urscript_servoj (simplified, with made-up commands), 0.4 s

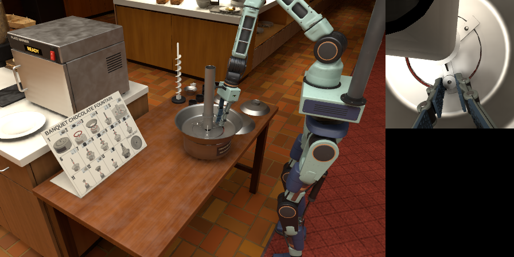R joints 14 47 18 127 69 -5 -118, 435 60 141, 16 14 -98, 72 -69 2, 23. Torso joints 453. Base. Camera 151 1313 923, 27 -80 -54, -95 -33 1
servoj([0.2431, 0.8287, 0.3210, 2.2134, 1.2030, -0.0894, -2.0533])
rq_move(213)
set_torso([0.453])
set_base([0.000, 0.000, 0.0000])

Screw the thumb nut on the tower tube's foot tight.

servoj([0.4292, 0.9216, 0.6067, 2.2580, 1.1719, -0.4329, -1.5136])
rq_move(222)
set_base([0.000, 0.000, -0.0001])
